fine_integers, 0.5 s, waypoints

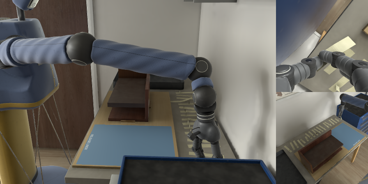R 1019 -640 76, 13 -1 -99, -55 83 -8, 12, tips 0 -9 177, 15 3 174, -15 46 178. Base. Camera 815 -1462 649, -6 94 -34, 100 7 0
101921,-64026,7634,-8781,28848,-682,1170,0,-948,17681,1517,334,17384,-1517,4610,17832,0,0,0

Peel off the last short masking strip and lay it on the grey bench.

103035,-65284,5657,-8937,29032,-1482,883,0,-819,17634,1517,45,17248,-1517,4601,17836,1,2,2
